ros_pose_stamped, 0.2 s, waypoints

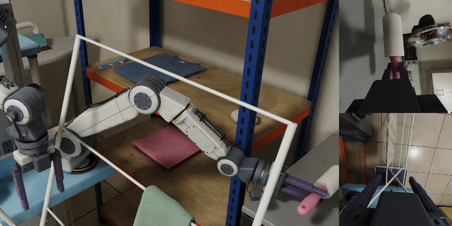R 518 -45 115, 0 0 -100, 0 -100 0, 80. L 962 489 74, 92 36 -14, 15 1 99, 18. Camera 1212 -302 717, -63 61 -48, 69 72 1
right_pose: {position: {x: 0.5180, y: -0.0452, z: 0.1148}, orientation: {x: 1.000, y: 0.000, z: 0.000, w: 0.000}}
right_gripper: {position: 0.0800}
left_pose: {position: {x: 0.9616, y: 0.4889, z: 0.0740}, orientation: {x: 0.441, y: 0.613, z: 0.549, w: 0.358}}
left_gripper: {position: 0.0182}

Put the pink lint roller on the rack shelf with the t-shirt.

right_pose: {position: {x: 0.5180, y: -0.0451, z: 0.1152}, orientation: {x: 1.000, y: 0.000, z: 0.000, w: 0.000}}
left_pose: {position: {x: 0.9476, y: 0.4748, z: 0.0940}, orientation: {x: 0.441, y: 0.612, z: 0.551, w: 0.358}}
left_gripper: {position: 0.0000}
